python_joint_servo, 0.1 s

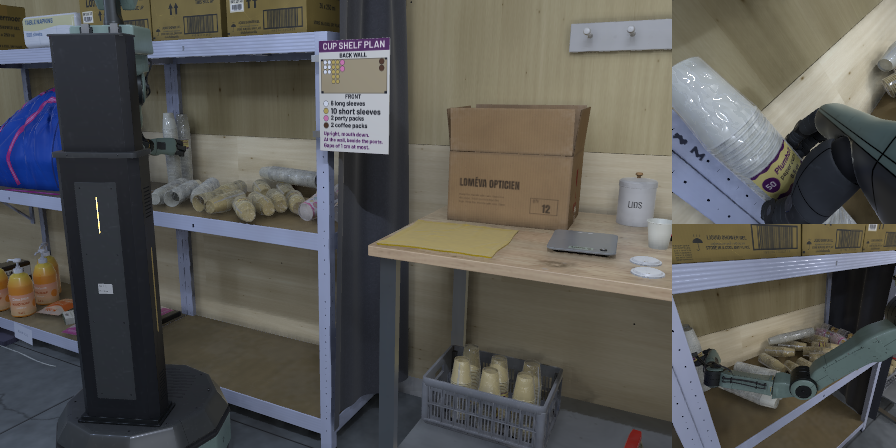R joints -26 45 55 -69 -59 149, 914 199 1033, 95 15 -28, 17 -99 2, 61, tips 19 17 149, 27 97 150, 5 97 150, -17 96 145. Torso joints 603. Base. Camera -1814 -900 1326, 97 11 -23, 11 -99 -1
arm.servo_j([-0.448, 0.780, 0.964, -1.201, -1.021, 2.601])
arm.gripper.move(0.061)
arm.move_thumb(0.019, 0.017, 0.149)
arm.move_index(0.027, 0.097, 0.150)
arm.move_middle(0.005, 0.097, 0.150)
arm.move_ring(-0.017, 0.096, 0.145)
torso.move(0.603)
base.move(0.000, 0.000, 0.000)

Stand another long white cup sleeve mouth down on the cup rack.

arm.servo_j([-0.443, 0.793, 0.940, -1.184, -1.017, 2.608])
arm.gripper.move(0.046)
arm.move_thumb(0.020, 0.058, 0.138)
arm.move_index(0.027, 0.074, 0.146)
arm.move_middle(0.005, 0.084, 0.148)
arm.move_ring(-0.016, 0.090, 0.144)
